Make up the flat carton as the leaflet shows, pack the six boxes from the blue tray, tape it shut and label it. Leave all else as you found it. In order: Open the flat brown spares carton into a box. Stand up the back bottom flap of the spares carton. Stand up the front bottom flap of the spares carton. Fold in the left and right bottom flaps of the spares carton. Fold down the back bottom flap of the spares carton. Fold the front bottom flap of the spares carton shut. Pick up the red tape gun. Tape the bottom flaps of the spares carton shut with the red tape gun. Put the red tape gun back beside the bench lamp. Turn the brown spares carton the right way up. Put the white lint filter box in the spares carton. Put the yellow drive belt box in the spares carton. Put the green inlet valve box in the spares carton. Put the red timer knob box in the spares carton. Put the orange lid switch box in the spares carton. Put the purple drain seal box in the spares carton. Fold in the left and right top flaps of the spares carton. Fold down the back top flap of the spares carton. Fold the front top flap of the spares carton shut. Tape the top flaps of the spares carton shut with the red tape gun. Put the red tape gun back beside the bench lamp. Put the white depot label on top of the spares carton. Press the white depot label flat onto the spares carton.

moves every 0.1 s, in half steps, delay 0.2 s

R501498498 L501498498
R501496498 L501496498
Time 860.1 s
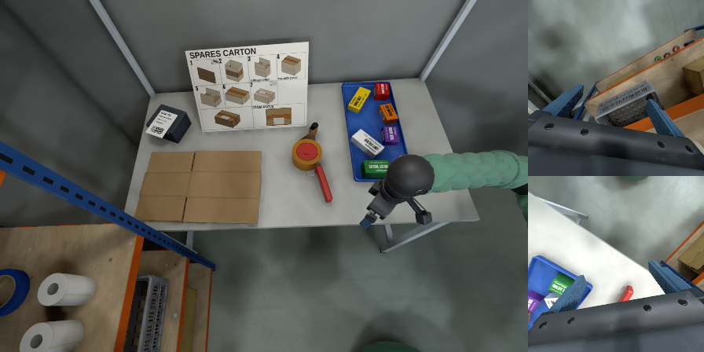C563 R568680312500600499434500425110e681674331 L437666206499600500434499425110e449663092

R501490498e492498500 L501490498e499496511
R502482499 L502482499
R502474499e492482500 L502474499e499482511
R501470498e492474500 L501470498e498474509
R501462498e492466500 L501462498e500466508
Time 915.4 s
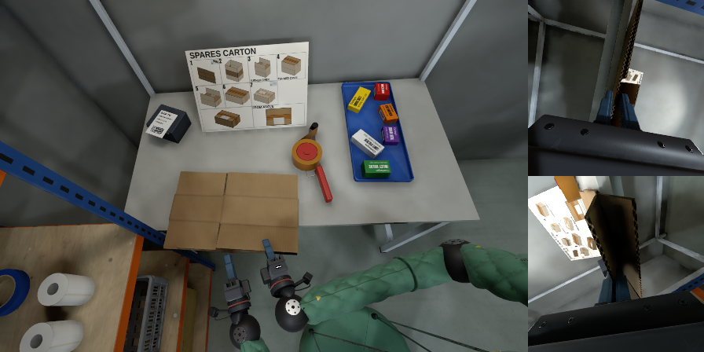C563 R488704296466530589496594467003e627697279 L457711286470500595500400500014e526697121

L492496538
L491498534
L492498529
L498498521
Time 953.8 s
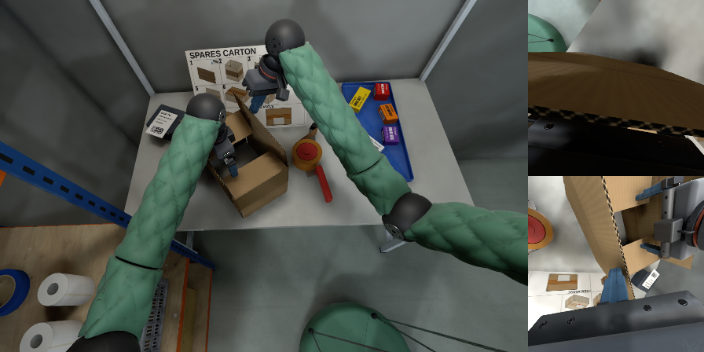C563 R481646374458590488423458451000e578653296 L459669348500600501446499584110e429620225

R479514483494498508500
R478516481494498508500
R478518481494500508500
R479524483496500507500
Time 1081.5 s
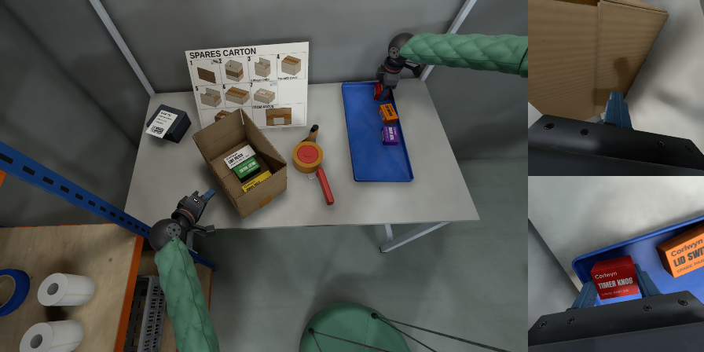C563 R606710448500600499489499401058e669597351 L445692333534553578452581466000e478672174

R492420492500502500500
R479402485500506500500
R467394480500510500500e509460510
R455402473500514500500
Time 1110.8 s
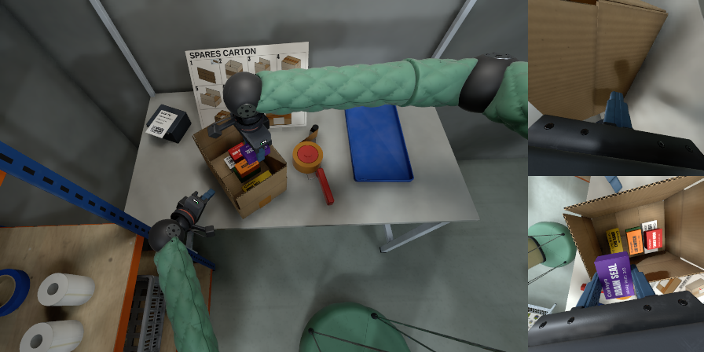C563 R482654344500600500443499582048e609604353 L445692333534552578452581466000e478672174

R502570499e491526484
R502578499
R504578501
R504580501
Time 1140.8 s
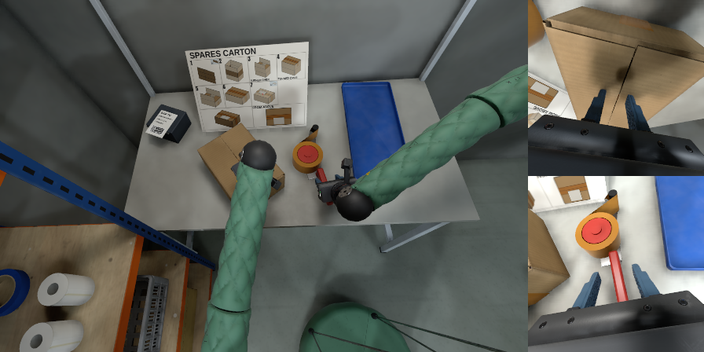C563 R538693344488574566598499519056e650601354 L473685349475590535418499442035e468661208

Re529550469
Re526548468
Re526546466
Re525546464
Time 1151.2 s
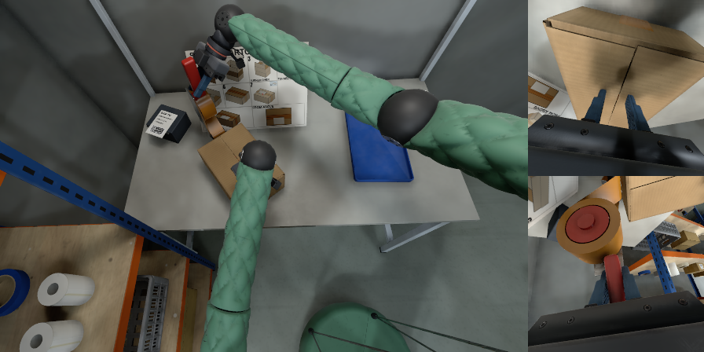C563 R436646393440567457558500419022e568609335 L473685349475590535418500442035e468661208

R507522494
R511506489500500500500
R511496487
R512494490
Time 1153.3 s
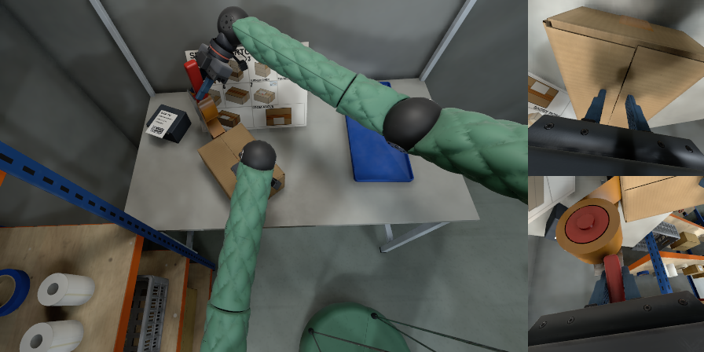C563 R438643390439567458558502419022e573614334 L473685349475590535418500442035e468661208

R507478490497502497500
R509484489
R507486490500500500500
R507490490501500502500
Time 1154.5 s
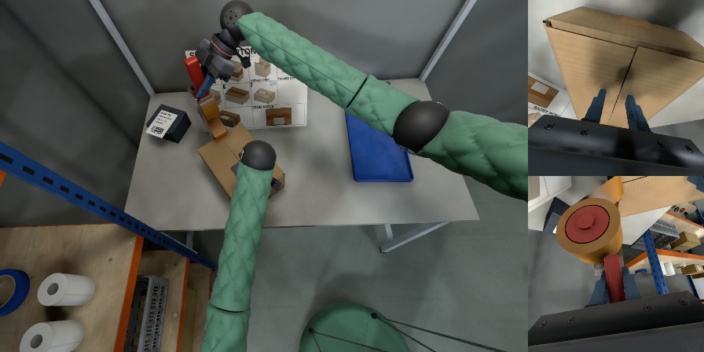C563 R442637385438567461557505418022e580619335 L473685349475590535418500442035e468661208

R535502449505500503500
R537502446505500503500
R536502444505498503500
R535502447503498503500
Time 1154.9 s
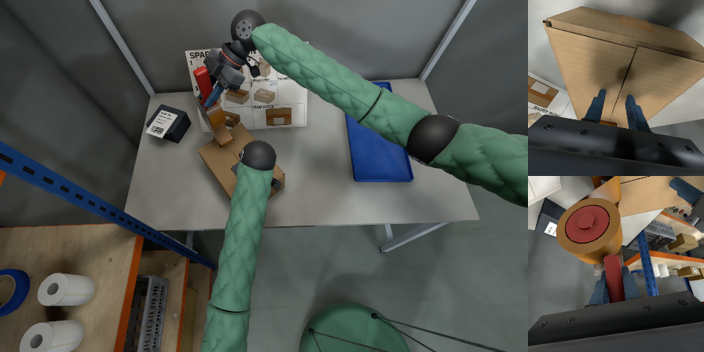C563 R449637376436567463557509419022e591628333 L473685349475590535418500442035e468661208

R532502450503500503500
R529502456505500503500
R527502461
R519502470501498502500
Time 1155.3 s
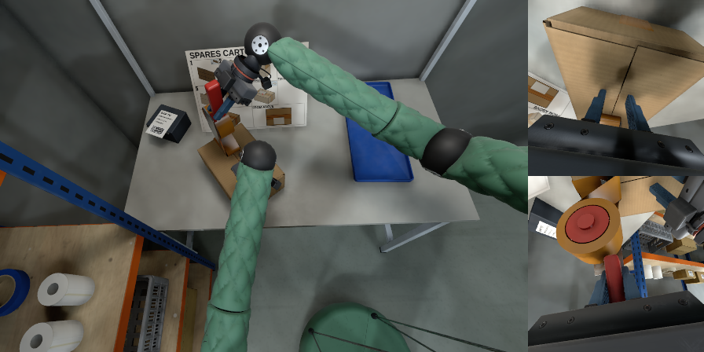C563 R456636365435567465557513419022e601636329 L473685349475590535418500442035e468661208

R512502478
R506502486500500500500
hold
R501502498500500500500
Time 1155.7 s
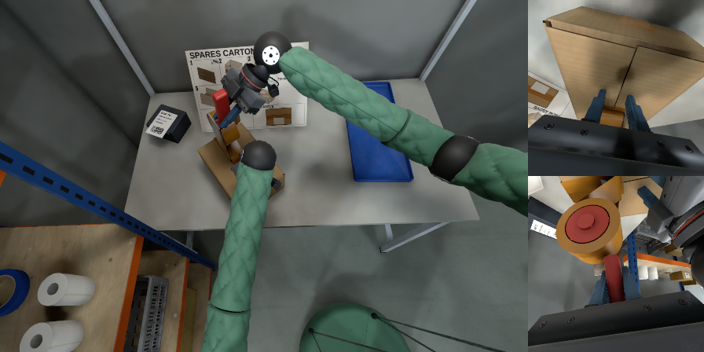C563 R460636359434566466557516420022e606640327 L473685349475590535418500442035e468661208

hold
L499512496499500498465
R499504496 L499502496501500496500
L493490491502500491500
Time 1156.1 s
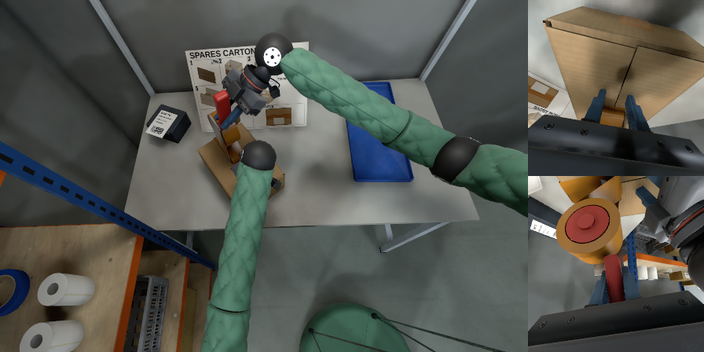C563 R461636358433566466557516419022e607640327 L473685349475590535418500442035e468661208

L488480480508500483500
L483472467514500477500
L477478455515502473500
L476488451517502470500
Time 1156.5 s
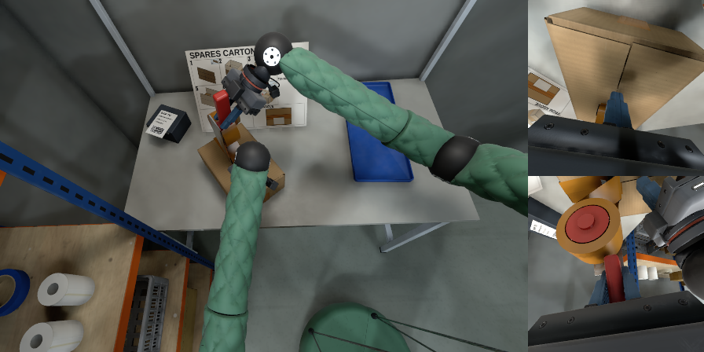C563 R460636358434566466557515419022e607640327 L472683348481591537419507442000e467662205

L476500453517502470500
L482506459515502471500
L483514467512500478500
L487522477508500485500
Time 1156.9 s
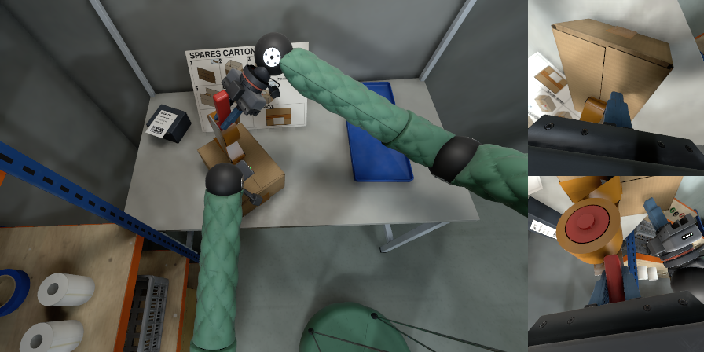C563 R460636358434567466557516420022e607640327 L467680338500587548422530445000e466665189

L492522488506500490500
L497518497503500495500
L499514498
L499512498498500501500
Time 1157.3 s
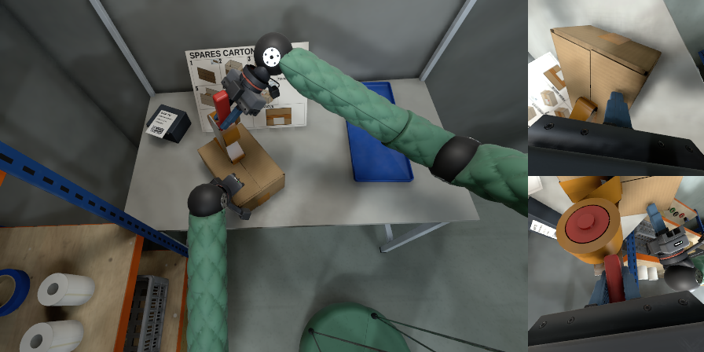C563 R460636358434567466557516419022e607640327 L464684333512583555427544448000e467667180

hold
hold
R510506485505500503500
R520506469510500507500
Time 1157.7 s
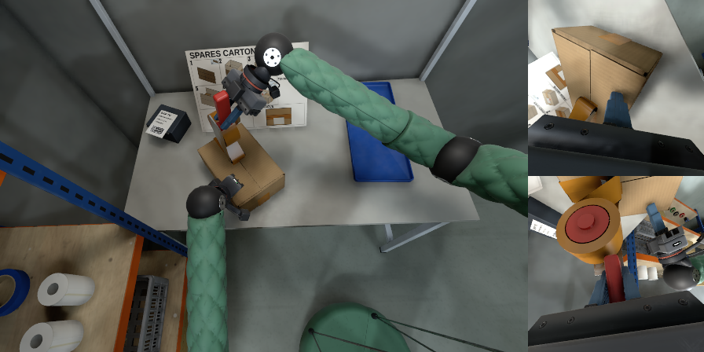C563 R461636358433566466557516420022e607640327 L464684333513582555427546449000e467667180

R532506452513500509500
R540508437515500510500
R549510430518498512500
R554512425520498513500
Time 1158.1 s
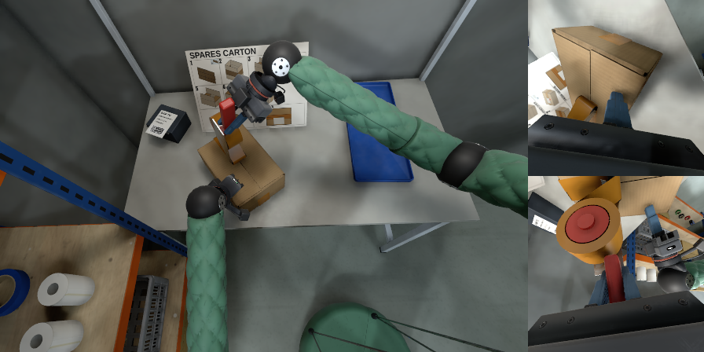C563 R464636353430565471556525421022e613644324 L464684333513582555427546449000e467667180

R554516425520500513500
R553518421520500513500
R551520421518498514500
R549522424518498512500
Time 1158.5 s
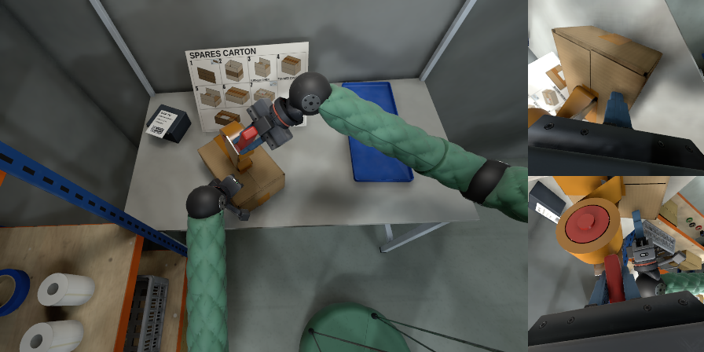C563 R475638338422561482551544427022e631652316 L464684333513582555427546449000e467667180

R549524424518498512500e567526442
R549526422518498512500
R544526426515500510500
R539526433515500510500
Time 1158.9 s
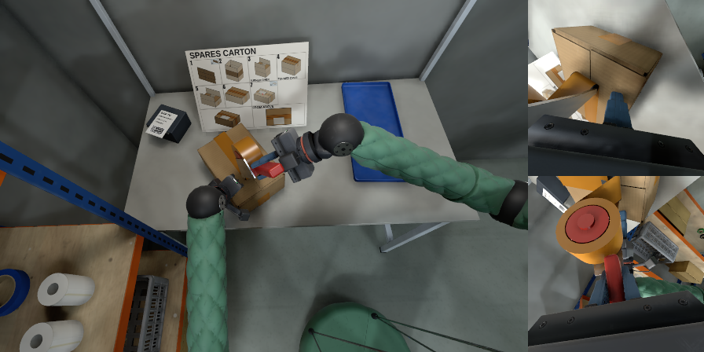C563 R486642323415553492545562436022e648659304 L464684333513582555427546449000e467667180

R534524443512498507500
R532522452510498506500e542510457
R528520459507500504500
R525516464505500503500
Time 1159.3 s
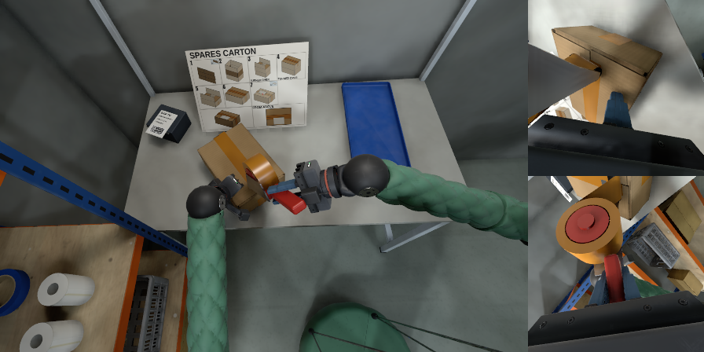C563 R495646309410544499538576447022e662663291 L464684333513582555427546449000e467666180

R519510472502500501500
R514506477502500499500
R512500478502500499500
R511496480
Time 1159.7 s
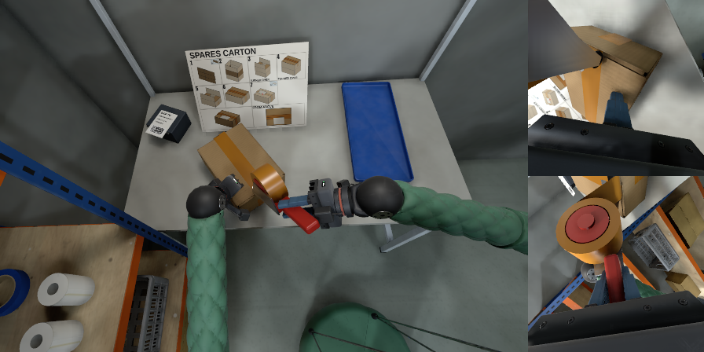C563 R500649302408539502534581453022e670664283 L464684333513582555427546449000e467666180

R510498485503498503500
R508506485
R506512490
R502516493
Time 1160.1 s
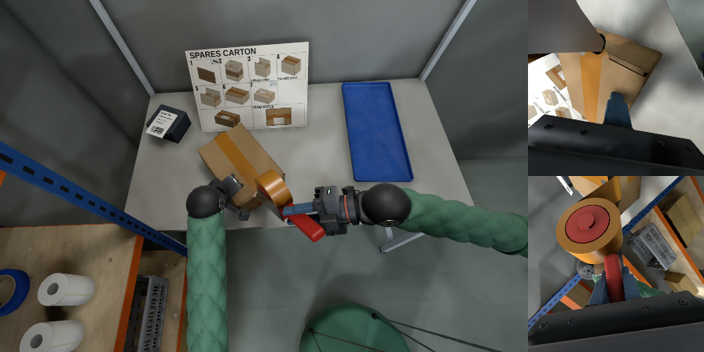C563 R503650299408540502534581453022e673664281 L464684333513582555427546449000e467666180

R501516496
R501514496
R501506498
R501500498502502501500
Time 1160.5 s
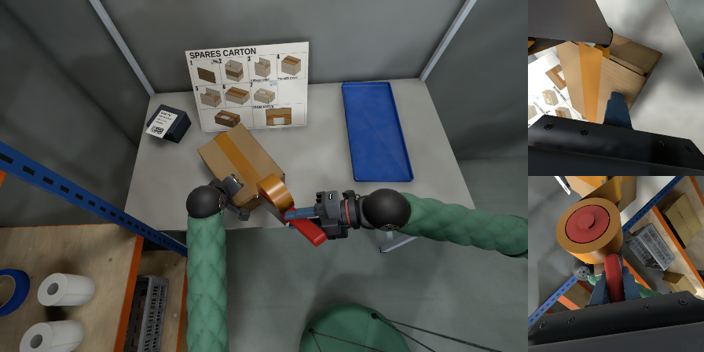C563 R504654297408539502534582453022e675664279 L464684333513582555427546449000e467666180

hold
hold
R493492504e490502507
R488492510
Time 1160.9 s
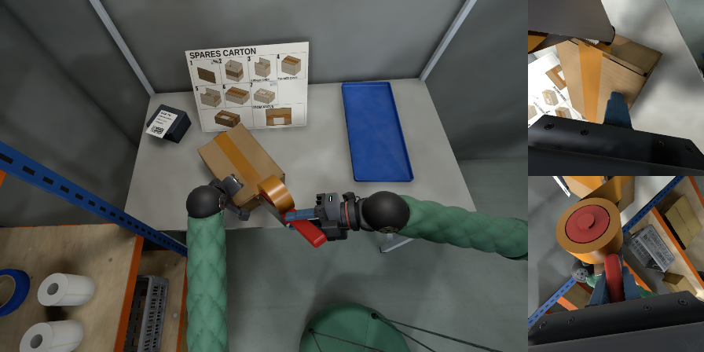C563 R504655297408539503534582453022e676664278 L464684333513582555427546449000e467666180

R488490510
R492492508
R496496507505500505500
R497504505
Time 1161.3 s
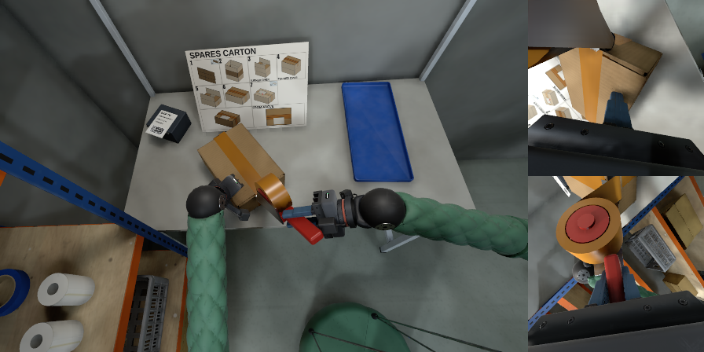C563 R502655299408540502534581452022e673665279 L464684333513582555427546449000e467666180

R497512505507500504500
R495516505
R493520506e496502495
R496520507505502505500
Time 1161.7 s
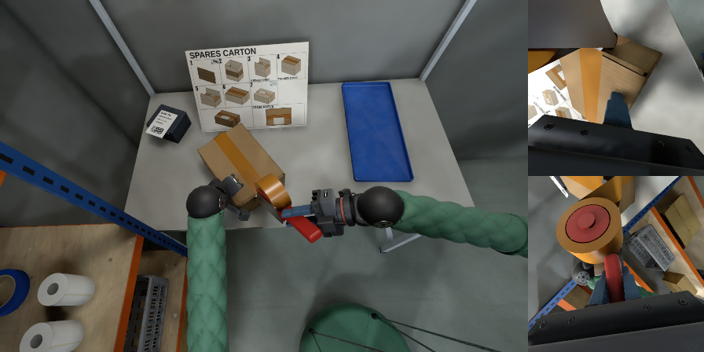C563 R502656299409541501535580451022e673664281 L464684333513582555427546449000e467666180

R496520507
R495518505507500502500
R495512505507500502500
R495508505
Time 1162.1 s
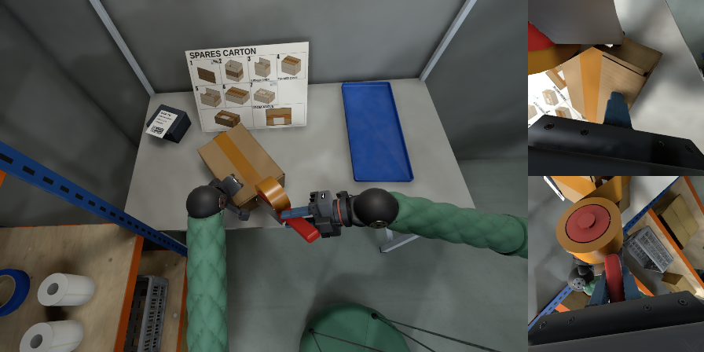C563 R501662300409541501536579450022e674664280 L464684333513582555427546449000e467666180

R497506503
R497502503
hold
hold
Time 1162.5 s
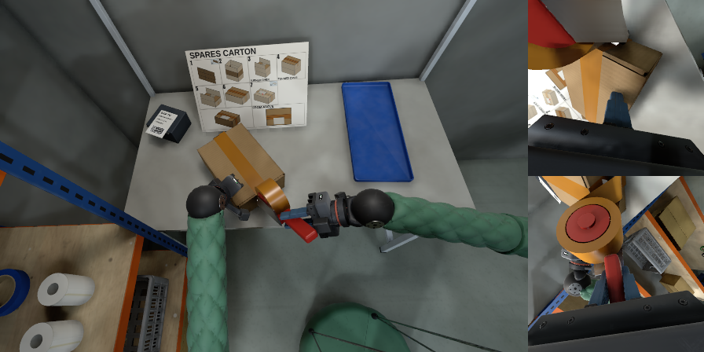C563 R501665300410543500537578450022e674664281 L464684333513582555427546449000e467666180

hold
R494488508503502503500
R489480513498502499500
R485474519493500496500e466502526
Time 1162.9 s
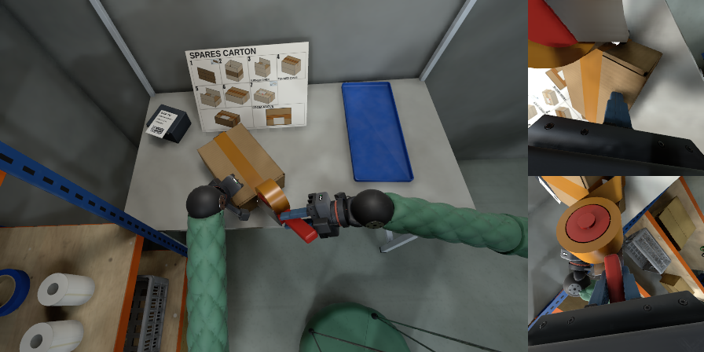C563 R501665301410543500537578449022e674664281 L464684333513582555427546449000e467666180

R480472524490500493500
R478472527487500491500
R478472527490502493500
R480474526490502494500
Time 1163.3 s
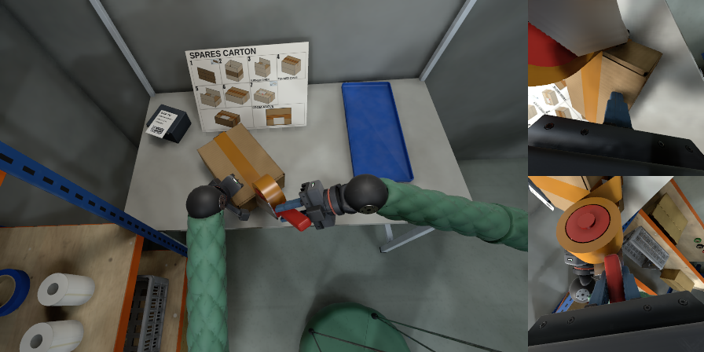C563 R498661305414550494543568441022e668664286 L464684333513582555427546449000e467667180

R482476524492502494500
R484478523493502496500
R484480525493502496500
R484484525495502495500
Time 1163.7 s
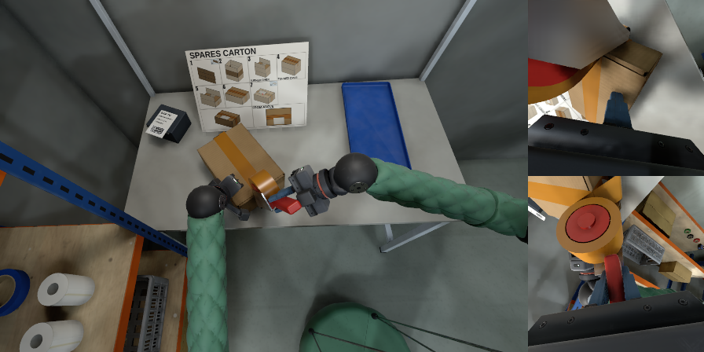C563 R494656310419557486550554432022e657662296 L464684333513582555427546449000e467667180

R484488525497502497500
R486490525497502497500e471496514
R488490522499502498500
R490494515504504501500
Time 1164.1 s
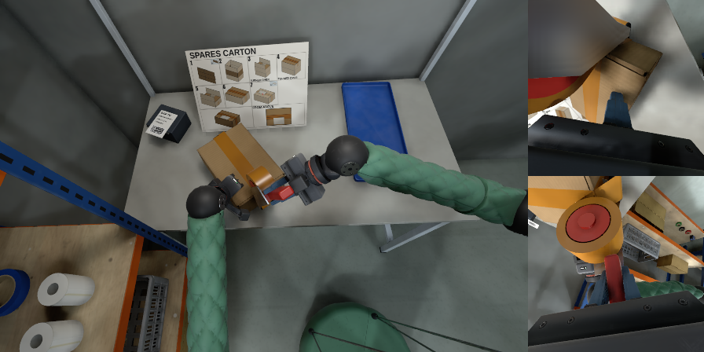C563 R492654313423560480553544427022e653660301 L464684333513582556427546449000e467667180

hold
hold
hold
R510504491517502510500
R523508473523502514500
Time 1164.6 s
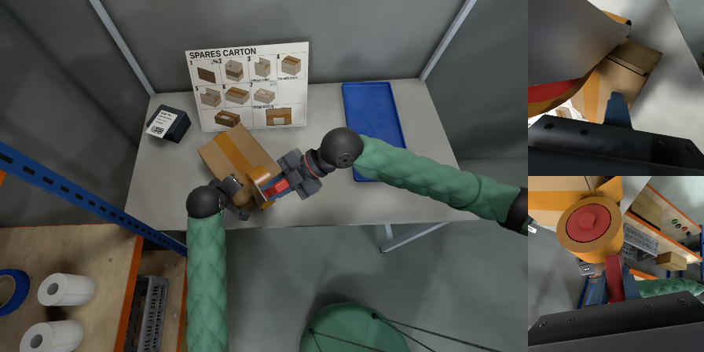C563 R491653315424562478554539425022e649660303 L464684333513582556427546449000e467667180

R535510455528502517500
R538508444526500520500
R541510439526500520500e563512437
R538510442526500518500
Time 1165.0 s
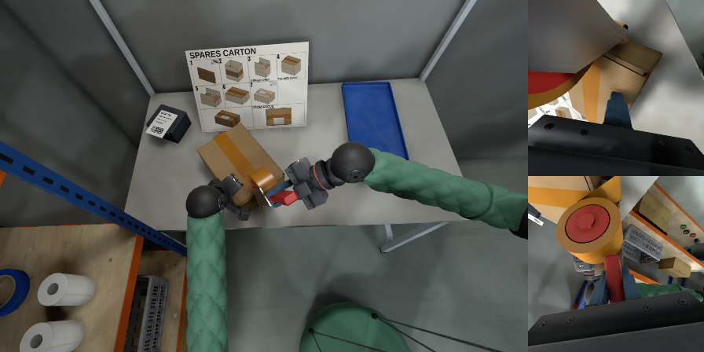C563 R495655310419558486549553431022e658661297 L464684333513582555427546449000e467667180

R530508452523500514500
R523508464518500512500
R512504482
hold
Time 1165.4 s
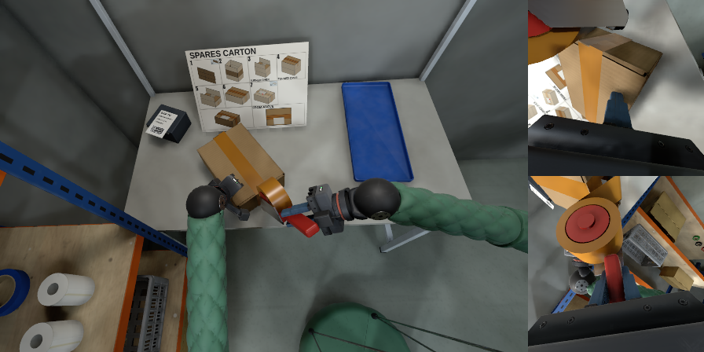C563 R503657299412548497541571442022e672664283 L464684333513582556427546449000e467666180

hold
R508490500502498501500 L493492490498500501524
R521484500504496501500e517486518 L485474483
R536476502506494500500 L483460482
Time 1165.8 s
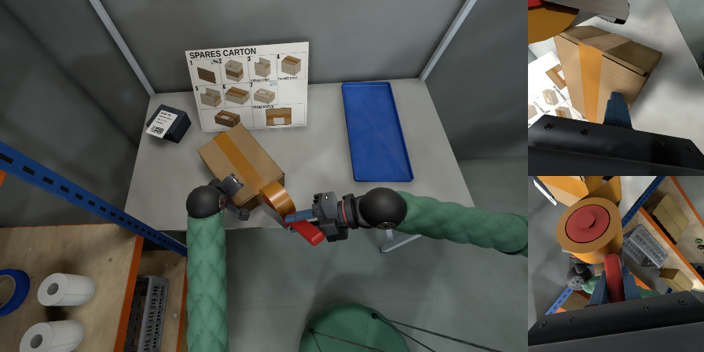C563 R504658297412547498540573444022e674664281 L464684333513582555427546449000e467666180

R545472504508492498500 L484456486
R552470506510490497500e545458541 L484460494
R552474508510492497500 L483466505502496501500
R546482510513494496500 L481472514502494501500
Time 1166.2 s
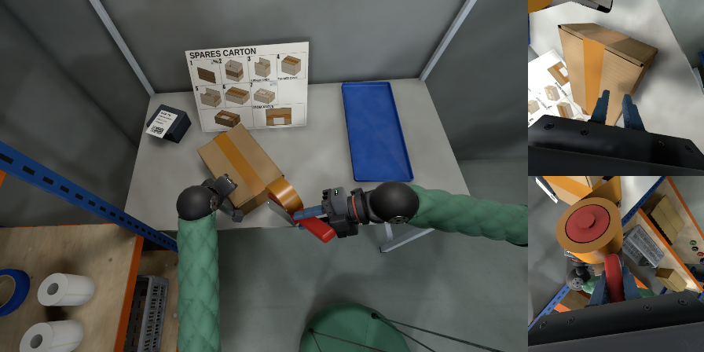C563 R511655298412548495543574448022e681659286 L460678330513583555427546449024e464665178

R539490512517494493500 L478474519504494499500
R532494512521494492500 L473474522506490498500
R530498510521496492500 L472474525508488498500
R530500510521496492500 L469472531510486497500
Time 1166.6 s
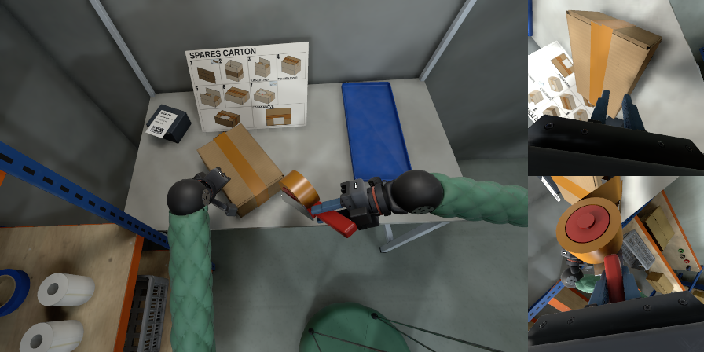C563 R521651300415552495549576457022e691650293 L456672333511581557429546447024e462664181

R532500510521496492500 L467474538510484497500
R532502510520496490500 L462480544512482497500
R530502512520496490500 L458482549513478496500
R527502513521496492500 L454484557515476496500
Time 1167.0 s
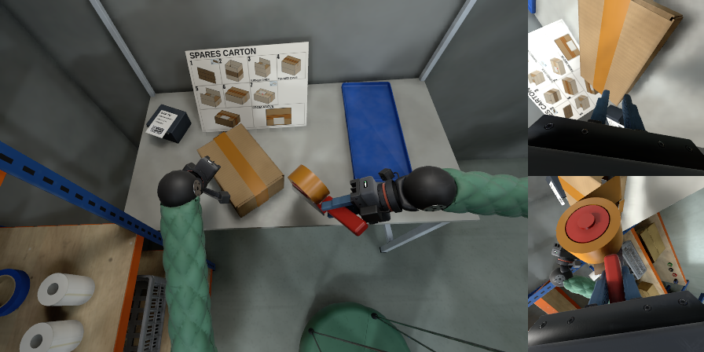C563 R527652303419558501555578470022e696644296 L449667340506578563436551443024e463664187

R527504513521496492500 L449488562517474495500
R523508514521496492500e507488509 L443494564519472495500
R517510518520498490500 L445496563521472494500e528498556
R514516519520498488500 L442500566523470492500
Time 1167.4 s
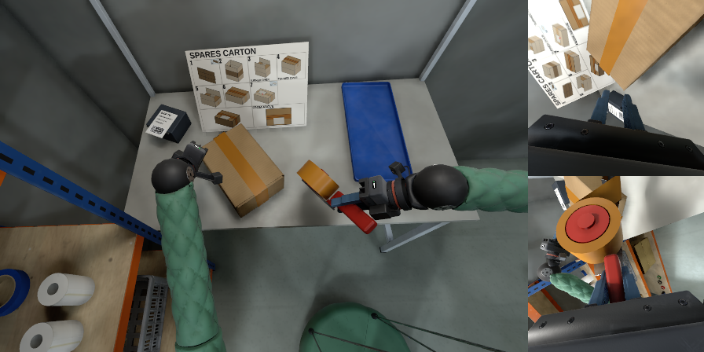C563 R534653307423564507562577483022e701639300 L439664353497570571448560439024e468664197

R510518522519498486500 L442504566523468492500
R505520524517498487500 L444508559523470494500
R499520527517500487500 L447512554523472494500
R499522525519500486500 L446516544523474494500
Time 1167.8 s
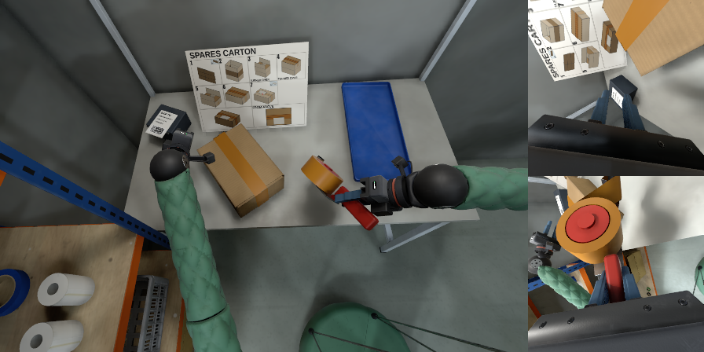C563 R537657312429569514569572494022e701637301 L426665368485559579465572439024e475664208

R500522523519498486500 L444516537523476494500
R501520525517498487500 L444516524522480496500
R499522525517500487500 L449518516522482496500
R499524525517500487500 L451518510522482496500
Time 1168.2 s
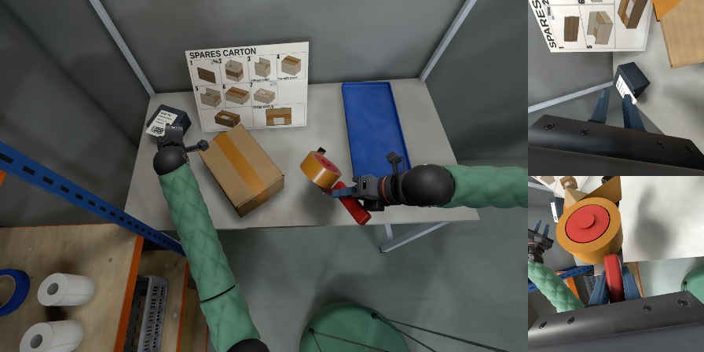C563 R537663318437574522577564502022e697639304 L414668379472547584480583447024e482663219

R499522525519498486500 L455516509520484497500
R499522527519498486500 L458516507520488497500
R499522527517500487500 L462516506520490497500
R499522527517500487500 L468516503518492497500
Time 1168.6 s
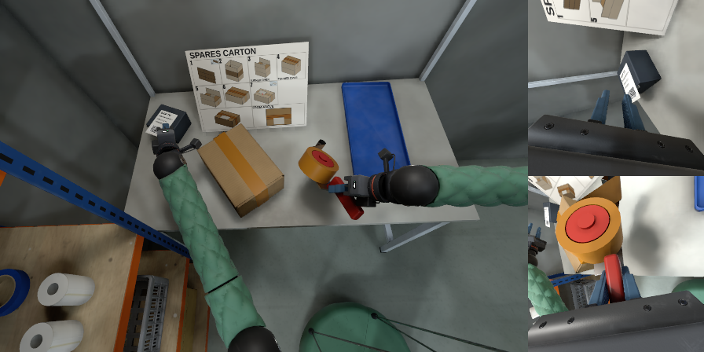C563 R537669324445578531583555510022e693640306 L404673382463535586489590458024e486662224

R499524527517500487500 L471516500518492497500
R498526530517500485500 L474516497516494498500
R497530532517500485500 L478516496516496498500
R496532537517500485500 L481516497515498496500
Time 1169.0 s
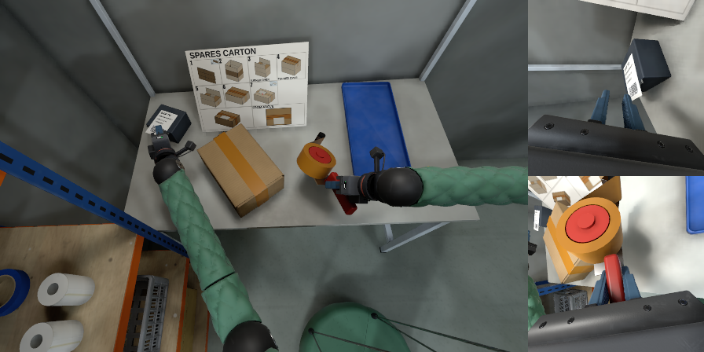C563 R537675331454579540588544516022e689641308 L396677384458524588494595471024e483660226

R498534536516502483500 L487518497513498496500
R498532538516502483500 L492516494512500499500
R496534537517502485500 L498516492512500499500
R497534534517500485500 L495514491512500497500
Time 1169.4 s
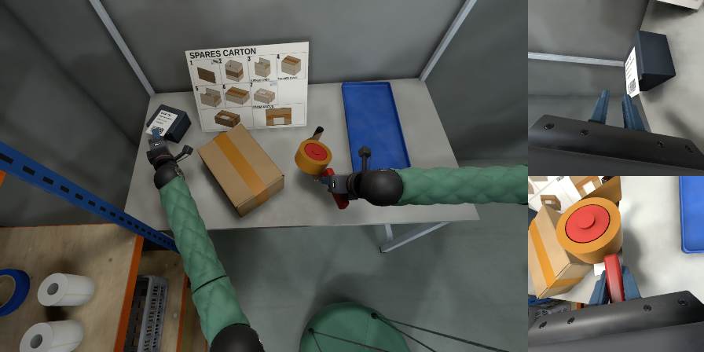C563 R536684340466580550594528519022e681643311 L392682384457514589497598483024e474658223

R495532535517500485500e460514505 L500514494510502497500
R497534534514502484500 L500514494508502498500
R500536529515502486500 L505512496508502498500
R499538525515500487500 L507512496508502498500
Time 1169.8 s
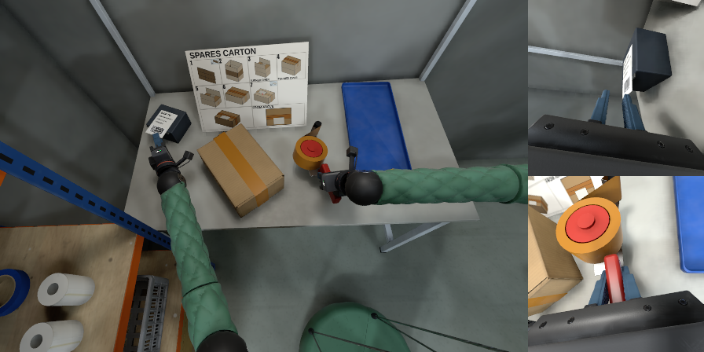C563 R535693349476578558597514521022e674646312 L391686383457508590498599490024e468655220

R498540521511500489500 L509510495508502498500
R498536515508502492500 L509510495506502498500
R498532509507502496500 L509508495506504498500
R500524500506500498500 L511510495506504498500
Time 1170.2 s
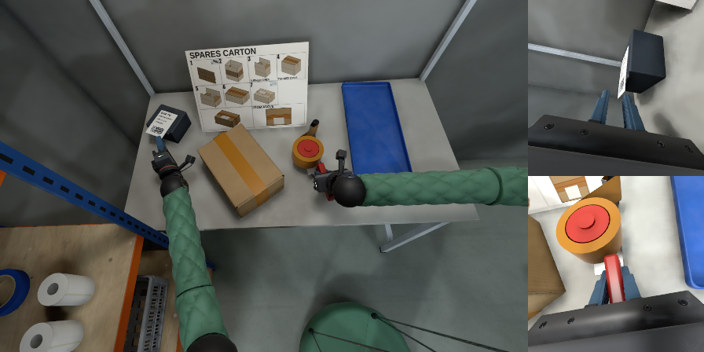C563 R535702354483575564598504521022e670647312 L392689383458504591499600495024e465654220

R500512500506500498500 L509508495504502499500
L507502496
R499496498
hold
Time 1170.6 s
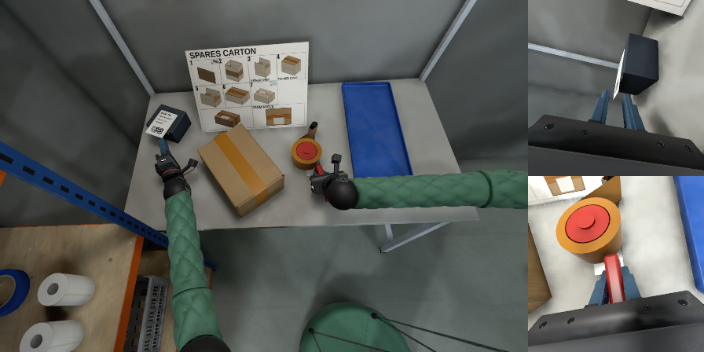C563 R534708356486574566598500521022e668649311 L394692382460501592500600499024e462653219

hold
hold
R499496498500500500530 L500498506502500499500
L496498516
L491498526
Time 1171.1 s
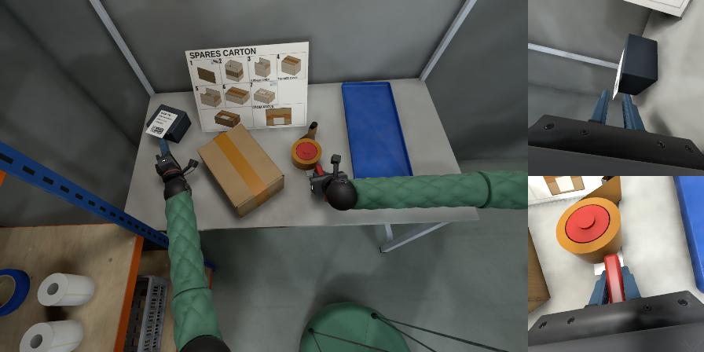C563 R534708356486574566598500521022e668649311 L394692382460501592500600499024e462653219

L487500529
L489498528
L491496521
L494494514
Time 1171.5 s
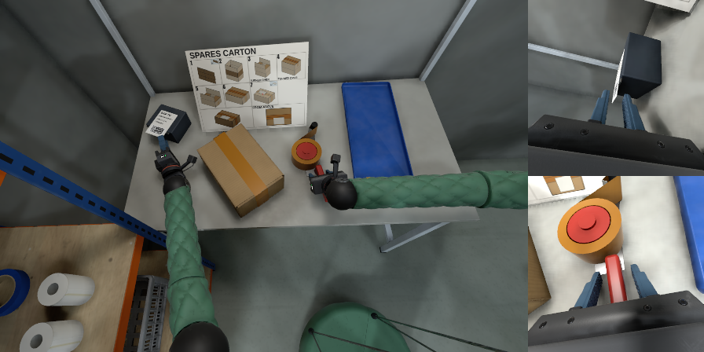C563 R534708356486574566598500521052e667649311 L391693388460500592500600500024e459645230

R501496498 L496496507
L499494502
hold
hold
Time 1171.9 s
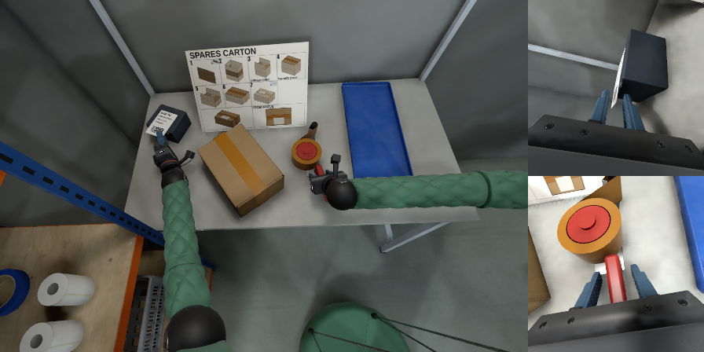C563 R534708356486574566598500521052e668649311 L389693392460500592500600500024e459642234

hold
R502482491 L503496497500500500476
R503462482
R502440479499500498500
